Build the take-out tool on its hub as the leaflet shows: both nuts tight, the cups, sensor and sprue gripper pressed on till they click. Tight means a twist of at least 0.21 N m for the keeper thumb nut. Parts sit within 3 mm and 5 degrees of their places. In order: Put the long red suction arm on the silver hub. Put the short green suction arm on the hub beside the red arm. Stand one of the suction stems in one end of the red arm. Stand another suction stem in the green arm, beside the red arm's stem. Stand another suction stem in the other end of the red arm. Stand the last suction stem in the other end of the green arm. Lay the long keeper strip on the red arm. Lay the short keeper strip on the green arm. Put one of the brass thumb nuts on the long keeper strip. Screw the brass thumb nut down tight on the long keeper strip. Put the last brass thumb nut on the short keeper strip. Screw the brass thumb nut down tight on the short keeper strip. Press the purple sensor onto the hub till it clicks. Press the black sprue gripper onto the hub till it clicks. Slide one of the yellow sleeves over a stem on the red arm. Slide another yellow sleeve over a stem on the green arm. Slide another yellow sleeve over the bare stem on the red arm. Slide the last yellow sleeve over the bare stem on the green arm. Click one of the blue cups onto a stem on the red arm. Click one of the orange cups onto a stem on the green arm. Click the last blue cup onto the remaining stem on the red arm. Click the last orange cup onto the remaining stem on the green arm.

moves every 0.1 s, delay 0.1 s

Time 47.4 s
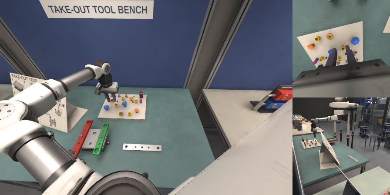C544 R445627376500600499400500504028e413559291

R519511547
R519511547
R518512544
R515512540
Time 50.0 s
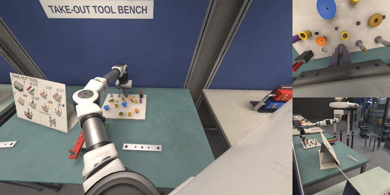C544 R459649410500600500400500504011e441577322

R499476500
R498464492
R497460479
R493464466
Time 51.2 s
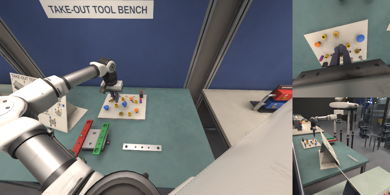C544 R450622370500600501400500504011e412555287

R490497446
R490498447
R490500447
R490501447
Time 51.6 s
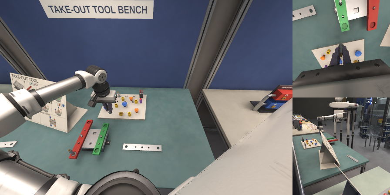C544 R446621347500600501400500504011e404551266

R490503447e494503446
R490505447
R490507448
R491510451
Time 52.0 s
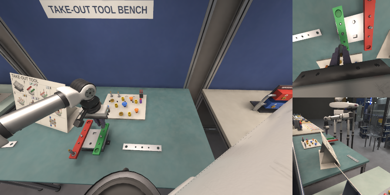C544 R441622324500600501400500504011e402552242

R492514455
R494517464
R496517478
R498513490
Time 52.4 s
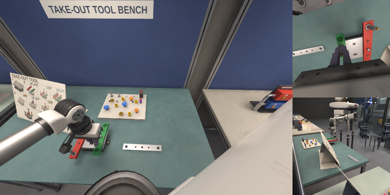C544 R437628305500600501400500504011e404554221

R499506497
hold
R500500500
hold
R500502500
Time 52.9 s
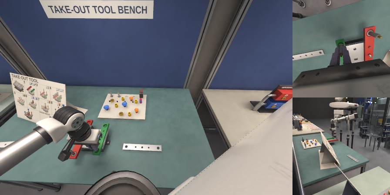C544 R436631303500600501400500504011e405556218

R501504500499500500500
R501506500
R501507500
R500507500
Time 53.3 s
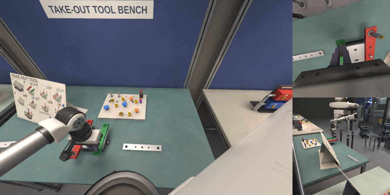C544 R436633303500600500400500504011e404556219

R500506500
R500504501
hold
hold
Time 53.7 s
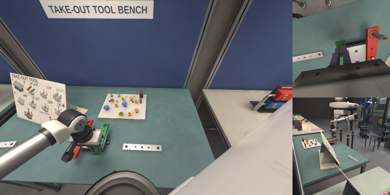C544 R436635303500600500400500504011e404557220

R500500500500500500512
hold
hold
hold
hold
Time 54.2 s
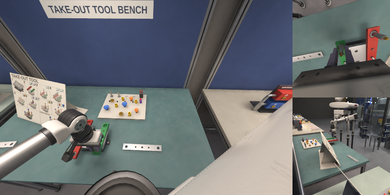C544 R436635303500600500400500504023e404557220

hold
R500498500
R500484500
R501469501
R506462510
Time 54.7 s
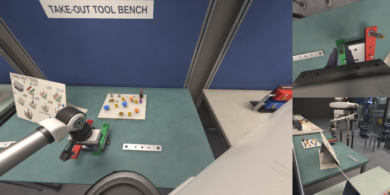C544 R437630303500600500400500504023e404556220

R511463520
R516479531
R519496535
R516508528
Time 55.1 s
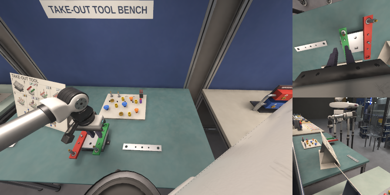C544 R442618313500600500400500504023e404549228

R509511516
R504508507
hold
hold
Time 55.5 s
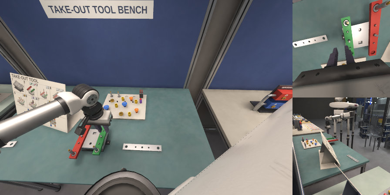C544 R446622319500600500400500504023e403549240

hold
B501502500
B505508500
B509515500
B514523500
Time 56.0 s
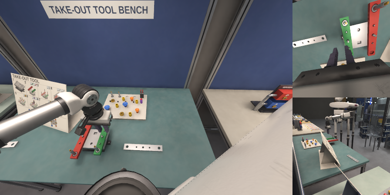C544 R446622319500600500400500504023e403549240

B517529500
B520534500
B522537500
B523538500
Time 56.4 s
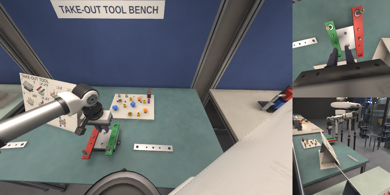C544 R446622319500600500400500504023e405549240

B522538500
B520535500
B518531500
B515525500
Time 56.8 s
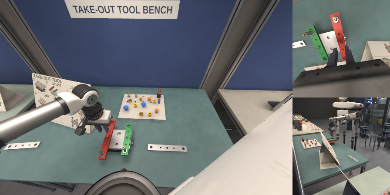C544 R446622319500600500400500504023e405549240

B511518500
B506510500
hold
hold
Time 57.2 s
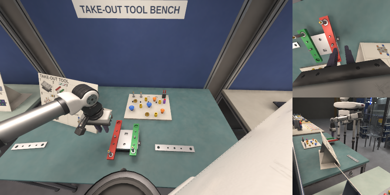C544 R446622319500600500400500504023e403549240

hold
hold
hold
R506501514500500500505
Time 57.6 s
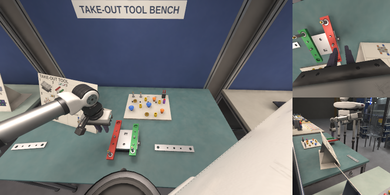C544 R446622319500600500400500504023e403549240

R513503529
R518505540
R520505545
R521504547
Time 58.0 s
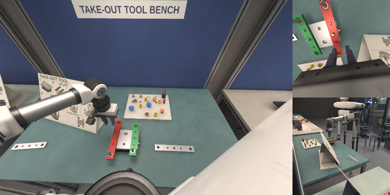C544 R452623332500600499400500504028e403549254

R521504547
R521505547
R521506547
R522506548
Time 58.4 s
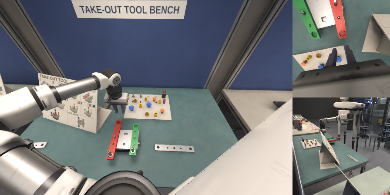C544 R462626352500600499400500504028e408551277

R522505548
R521505548
R521506548
R521507548
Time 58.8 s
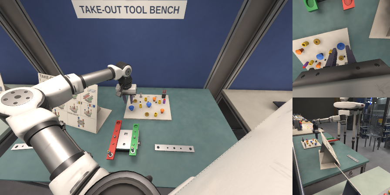C544 R472628373500600499400500504028e418555297

R521507548
R521507548502500500500
R520507547
R519508544
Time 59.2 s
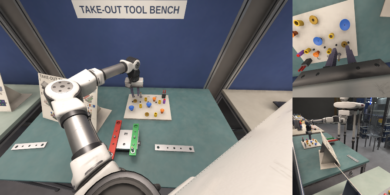C544 R481631393500600499400500504028e433561314

R517509540
R513509530
R508508519
R503505509
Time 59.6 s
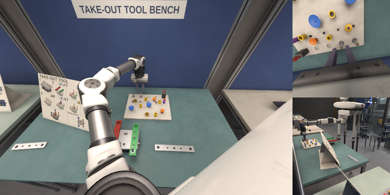C544 R488635408500600499400500503028e449567325

hold
hold
hold
hold
hold
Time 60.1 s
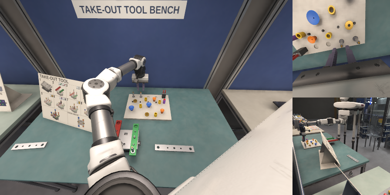C544 R489636409500600500400500504028e451568327

R501500501
hold
hold
hold
R499509499
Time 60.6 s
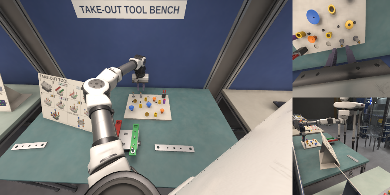C544 R489636410500600500400500504028e452568327

R499519499500500501500
R499525500
R500525500
R500520500
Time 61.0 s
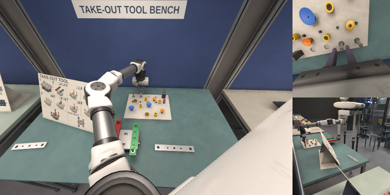C544 R489644409499600500400499503028e452572327

R500513500
R500506500
hold
hold
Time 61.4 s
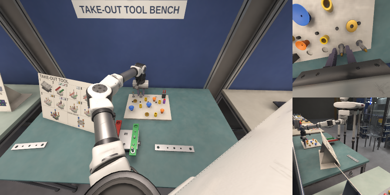C544 R489649409499600500400499504028e452575328

hold
R500500500500500500472
hold
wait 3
R500500500
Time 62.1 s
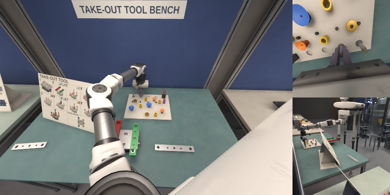C544 R489649409499600500400499503011e452575328

R500492500
R500477500
R497467493
R491464480
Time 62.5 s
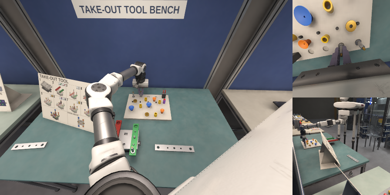C544 R489645409499600500400499504011e452573327

R485469467
R481477459
R479484455
R479489454
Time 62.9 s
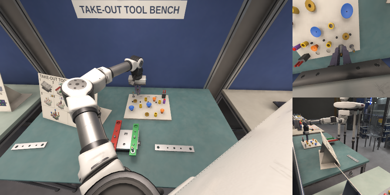C544 R483631397499600501400499504011e438562318

R479492453
R479494452
R479495452
R479497453498500500500
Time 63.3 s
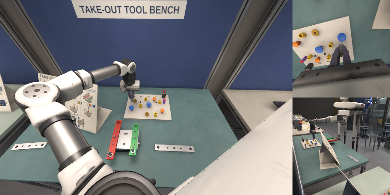C544 R473627377499600501400499504011e422556302

R479499453
R479500453
R479501454
R481503457e482500458
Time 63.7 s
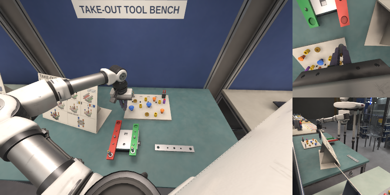C544 R464626357499600500400499504011e412551285

R485505466
R490507477
R494506487
hold
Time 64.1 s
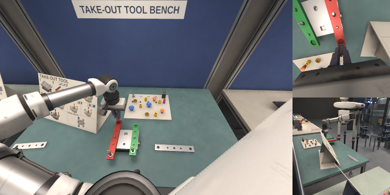C544 R457628343499600500400499504011e406551270

hold
hold
R501505500500500499500
R502509500
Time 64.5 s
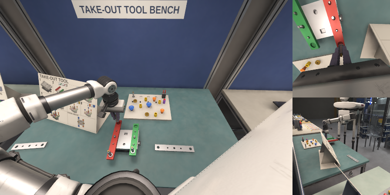C544 R456629341499600500400499504011e405552269

R502509500
R501506500
R500506500
R500507500
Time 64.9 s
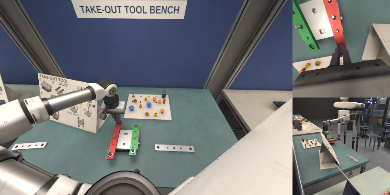C544 R457632341500600500400500504011e405554269

R500507500
R500505500
R500503500
hold
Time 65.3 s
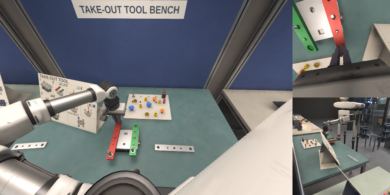C544 R457635341500600500400500504011e405555270

hold
hold
R500501500500500500518
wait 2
R500500500
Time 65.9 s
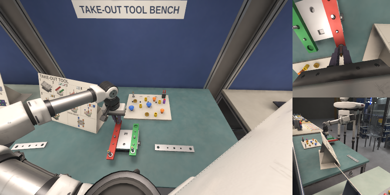C544 R457635341500600500400500504020e404555270

R500497500
R500485500
R500472502
R502465512
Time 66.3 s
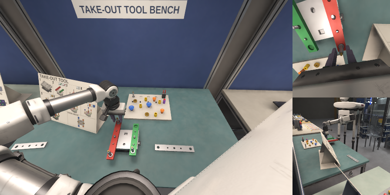C544 R457633341500600500400500504029e405554270

R505465525
R509476538
R511490546
R511500549
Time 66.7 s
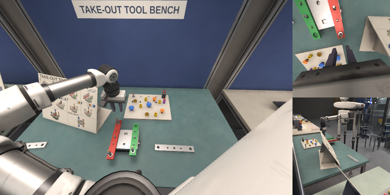C544 R459619351500600500400500504029e409548276

R511505550501500500500
R511509549
R510512549
R510515549
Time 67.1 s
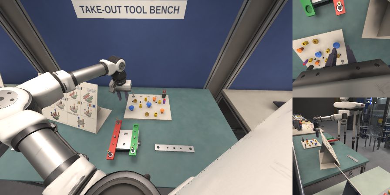C544 R465620372501600499400501504029e417552295

R510517548
R510518547
R510519546
R509520543
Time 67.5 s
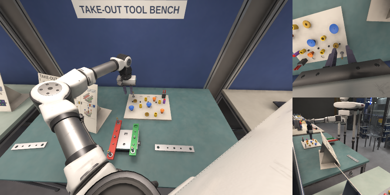C544 R469627393501600499400501504029e430560311

R508520538
R505517527
R503514516
R500508508
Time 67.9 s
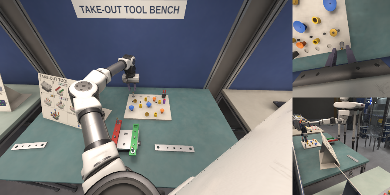C544 R473635408501600499400501504029e444568323

hold
hold
R500500500
R500502500
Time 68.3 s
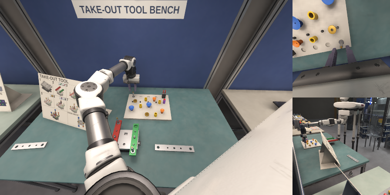C544 R473637410500600500400500504029e446570324

R500514501
R500526501501500500500
R500528500
R500522500
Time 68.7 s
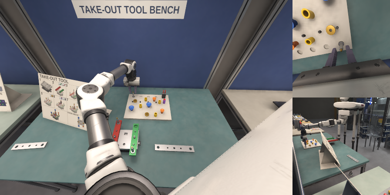C544 R473645410500600500400500504029e446572324

R500511500
hold
hold
R500500500500500500471
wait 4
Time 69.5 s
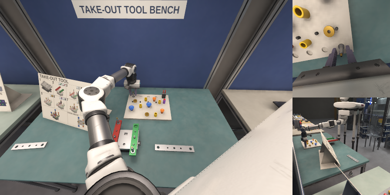C544 R473649410500600501400500504029e446575324

hold
hold
hold
R500497500
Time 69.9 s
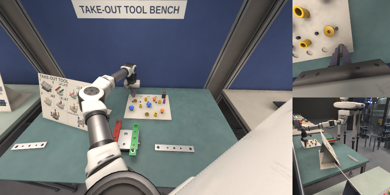C544 R473649410500600501400500504011e446575324

R500485500
R500473497
R502469482
R504473466
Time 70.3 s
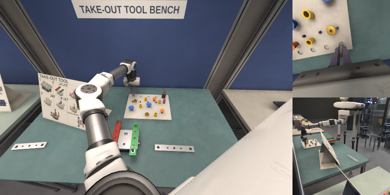C544 R474641409500600501400500504011e445572324

R506480456
R507485452
R507490450
R507492449
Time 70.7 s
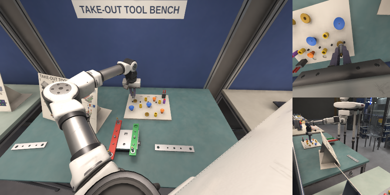C544 R476633390500600502400500504011e431562313

R507493449
R507495449
R507496450
R507496450
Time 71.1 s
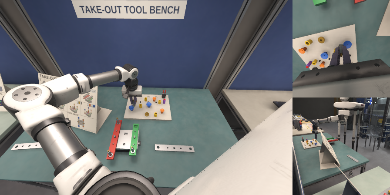C544 R479630368500600502400500504011e421555301

R507498449498500500500
R508499450
R508501453
R506503458
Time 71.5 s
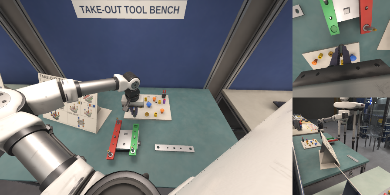C544 R481629347500600501400500504011e415550290

R504504470
R503505481
R502504491
hold
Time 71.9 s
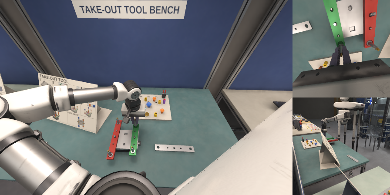C544 R483631335500600501400500504011e412548283

hold
R500500500
hold
R500503499
R500506499
R501507500
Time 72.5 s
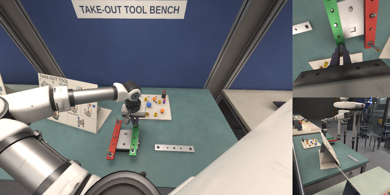C544 R483631335500600500400500504011e412549283

R501507500
R500506500
R500505500
R500503500
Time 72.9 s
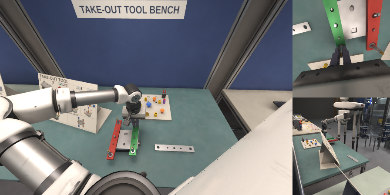C544 R483634335500600500400500504011e412550284

hold
hold
R499501500500500500540
hold
hold
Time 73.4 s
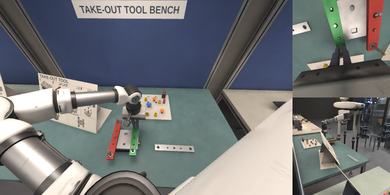C544 R483635335500600500400500504011e412550284

R500501500
hold
hold
hold
